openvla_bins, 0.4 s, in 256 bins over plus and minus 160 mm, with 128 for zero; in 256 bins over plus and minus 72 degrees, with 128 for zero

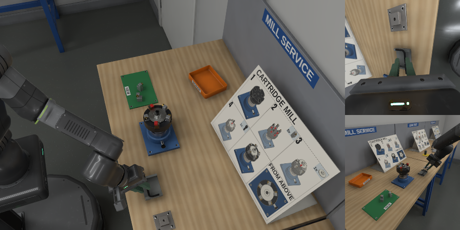R -93 235 1031, 47 40 78, -83 49 25, 16. Camera 1025, 0 -59 -80

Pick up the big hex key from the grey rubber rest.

129 129 130 128 128 128 37
